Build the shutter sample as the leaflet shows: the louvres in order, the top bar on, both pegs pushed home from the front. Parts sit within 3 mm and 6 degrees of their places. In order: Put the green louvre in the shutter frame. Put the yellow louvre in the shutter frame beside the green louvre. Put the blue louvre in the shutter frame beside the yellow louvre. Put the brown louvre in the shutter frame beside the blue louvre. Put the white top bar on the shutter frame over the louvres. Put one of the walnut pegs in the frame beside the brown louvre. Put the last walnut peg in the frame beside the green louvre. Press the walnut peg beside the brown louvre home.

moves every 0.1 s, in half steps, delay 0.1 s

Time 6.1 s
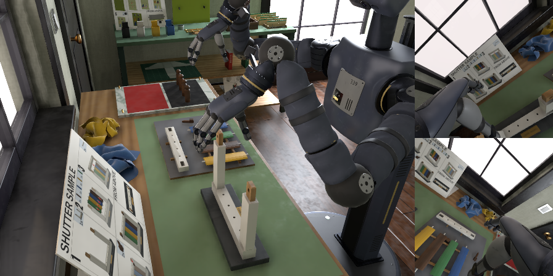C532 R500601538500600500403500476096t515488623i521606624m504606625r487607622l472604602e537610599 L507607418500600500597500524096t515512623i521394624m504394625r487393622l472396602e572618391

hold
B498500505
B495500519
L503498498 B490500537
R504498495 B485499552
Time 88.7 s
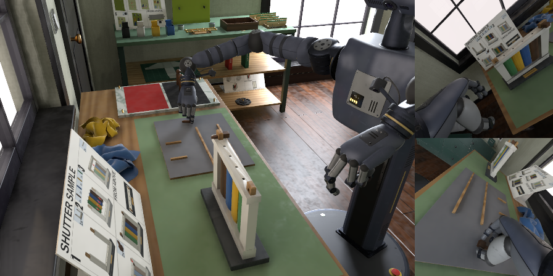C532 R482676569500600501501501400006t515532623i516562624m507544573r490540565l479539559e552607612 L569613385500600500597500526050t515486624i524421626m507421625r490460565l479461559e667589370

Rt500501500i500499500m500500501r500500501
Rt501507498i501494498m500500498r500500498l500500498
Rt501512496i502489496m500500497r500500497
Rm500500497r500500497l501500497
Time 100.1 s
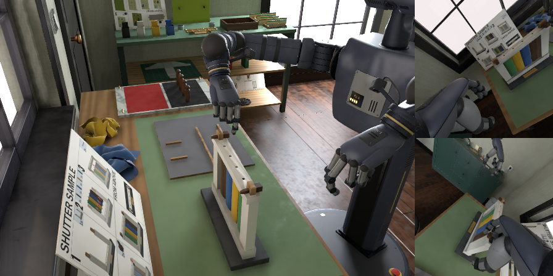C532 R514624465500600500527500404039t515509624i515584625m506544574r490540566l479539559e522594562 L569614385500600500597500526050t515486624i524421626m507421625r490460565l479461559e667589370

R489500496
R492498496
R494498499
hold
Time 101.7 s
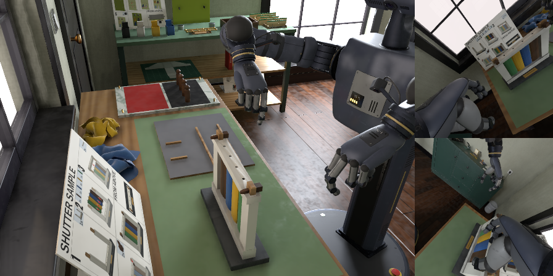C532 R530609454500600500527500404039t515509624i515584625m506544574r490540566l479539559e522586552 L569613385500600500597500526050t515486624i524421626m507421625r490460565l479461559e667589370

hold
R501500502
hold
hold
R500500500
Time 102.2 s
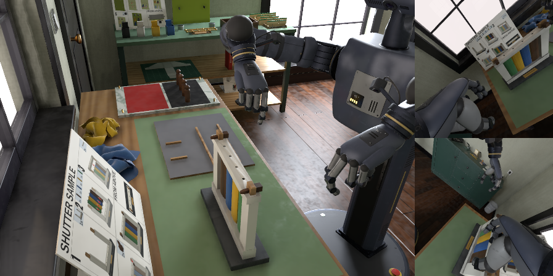C532 R530609454500600500527500404039t515509624i515584625m506544574r490540566l479539559e522585551 L569613385500600500597500526050t515486624i524421626m507421625r490460565l479461559e667589370

hold
hold
hold
hold
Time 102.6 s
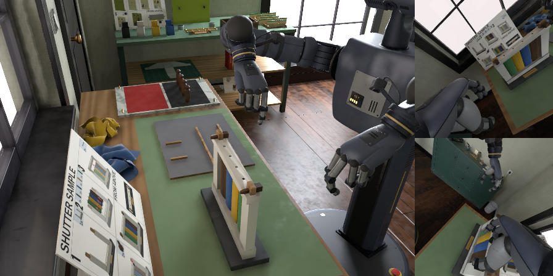C532 R530609454500600500527500404039t515509624i515584625m506544574r490540566l479539559e522585551 L569613385500600500597500526050t515486624i524421626m507421625r490460565l479461559e667589370

hold
hold
hold
hold
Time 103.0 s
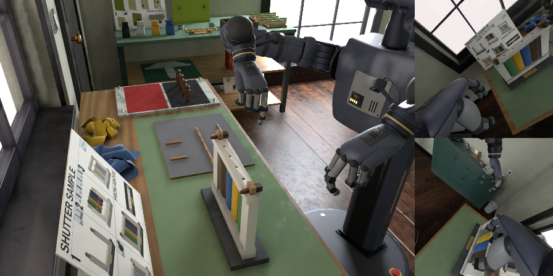C532 R530609454500600500527500404039t515509624i515584625m506544574r490540566l479539559e522585551 L569613385500600500597500526050t515486624i524421626m507421625r490460565l479461559e667589370

done
